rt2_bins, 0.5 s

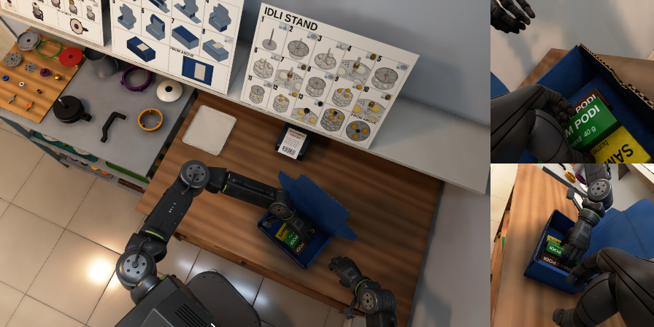R 481 -194 954, 0 0 -100, 27 96 0, 35, tips 13 16 105, 18 63 105, 4 63 105, -11 63 102, -23 65 91. L 511 -13 834, 0 -5 -100, -11 99 -5, 53, tips 13 -6 104, 18 -72 106, 3 -72 105, -11 -73 103, -23 -75 92. Base. Camera 223 -40 2122, 25 26 -93, 71 -71 0

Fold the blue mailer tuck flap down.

0 128 128 128 128 128 128 144 128 128 128 128 128 128 128 128 128 128 128 128 128 128 128 121 137 177 128 128 132 87 128 128 128 128 128 128 128 128 128 128 128 128 128 128 128 128 128 128
